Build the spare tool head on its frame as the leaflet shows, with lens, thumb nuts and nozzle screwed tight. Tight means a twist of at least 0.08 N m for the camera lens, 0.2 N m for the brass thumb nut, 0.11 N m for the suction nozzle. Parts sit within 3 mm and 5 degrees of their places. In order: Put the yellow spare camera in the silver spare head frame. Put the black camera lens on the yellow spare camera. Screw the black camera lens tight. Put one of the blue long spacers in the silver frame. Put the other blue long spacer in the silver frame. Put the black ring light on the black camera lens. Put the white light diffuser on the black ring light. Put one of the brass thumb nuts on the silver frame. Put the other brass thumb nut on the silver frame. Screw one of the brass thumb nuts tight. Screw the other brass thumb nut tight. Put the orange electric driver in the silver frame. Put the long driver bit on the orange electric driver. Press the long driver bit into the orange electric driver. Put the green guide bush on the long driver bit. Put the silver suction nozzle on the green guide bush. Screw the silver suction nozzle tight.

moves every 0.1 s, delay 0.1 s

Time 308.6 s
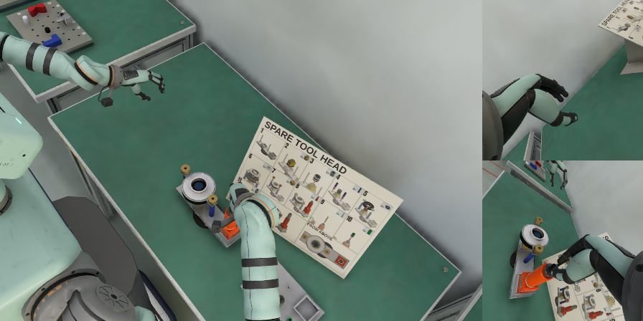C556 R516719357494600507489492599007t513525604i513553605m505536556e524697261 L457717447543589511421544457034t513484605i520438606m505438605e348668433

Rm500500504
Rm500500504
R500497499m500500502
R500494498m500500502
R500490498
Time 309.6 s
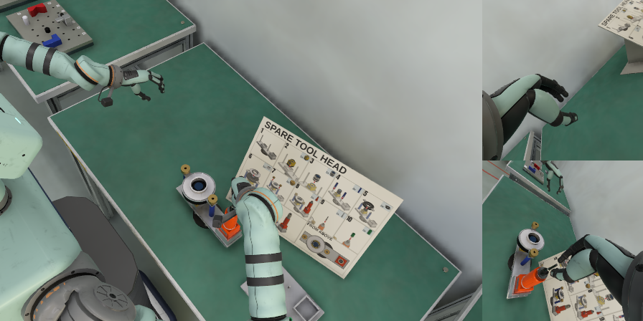C556 R517710357494600507489492599008t513525605i513554605m505536562e526693262 L457717447543589511421544457034t513484605i520438606m505438605e348668433

R500492498
hold
R499498499
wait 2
Rt500499500i500501501
Rt500494501i500508502m499500507
Rt500482501i501518502m499506524
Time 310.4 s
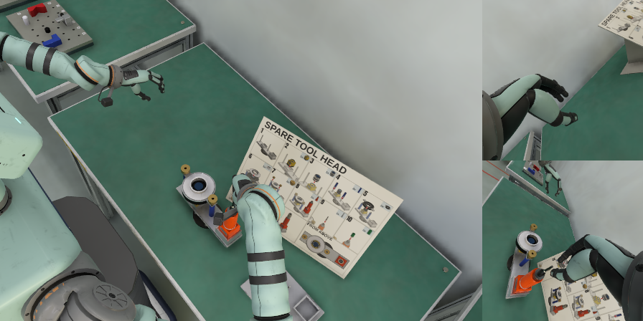C556 R517707356494600507489492599009t513525605i513555605m505537562e527690262 L457717447543589511421544457034t513484605i520438606m505438605e348668433

Rt500471500i503527500m498527539
Rt500470498i506527498m500545536
Rt500479497m501544521
Ri504509497m501532505
Ri502503499m501516500
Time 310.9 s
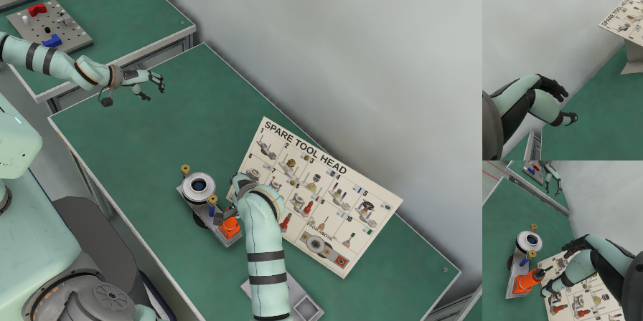C556 R517707356494600507489492599078t513492604i518587605m505579606e527690262 L457717447543589511421544457034t513484605i520438606m505438605e348668433

hold
Ri501501500
R500499499501500499500
R499502500502500499500
R498507502505500499500
